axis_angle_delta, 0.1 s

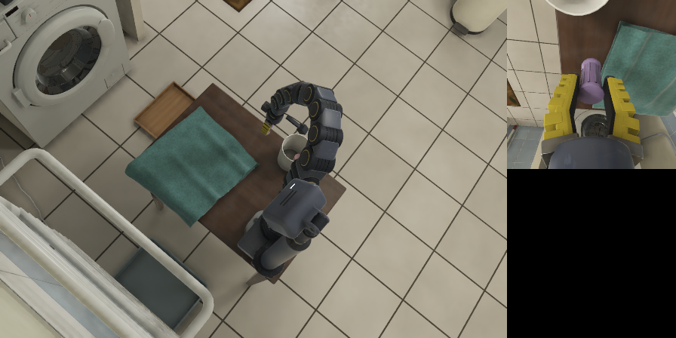R 216 -232 838, 4 0 -100, 0 100 0, 26. Camera 23 353 2083, 11 -33 -94, -77 -62 13

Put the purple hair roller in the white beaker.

position: -4.3 -1.3 1.2; rotation: 0.33 -0.95 0.00 0.7; gripper: 0.5
